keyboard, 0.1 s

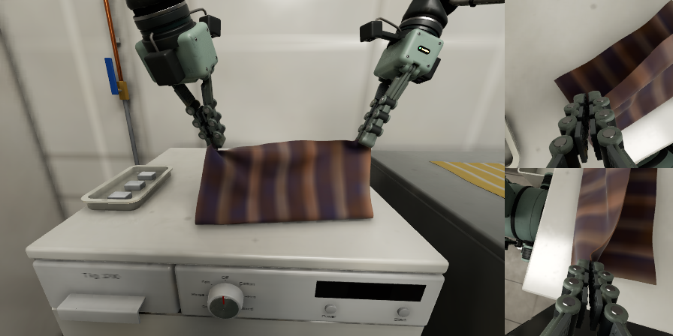R 200 85 385, -39 90 -20, 1 22 98, 2. L -65 85 380, 22 89 40, 94 -9 -32, 2. Camera 224, 0 35 94, 100 0 0

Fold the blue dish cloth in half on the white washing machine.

R> r2 s1 i1 q1 x2 L> a1 r3 s7 z3
